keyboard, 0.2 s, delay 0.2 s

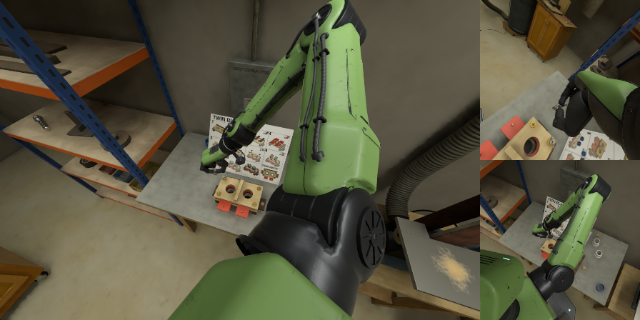R -98 525 354, 1 100 0, -100 1 2, 1, tips 17 34 107, 19 57 108, 7 44 68, -10 41 60. Base. Head -49 52. Camera 772, 0 78 62, 100 0 0

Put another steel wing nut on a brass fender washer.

> f21 x1
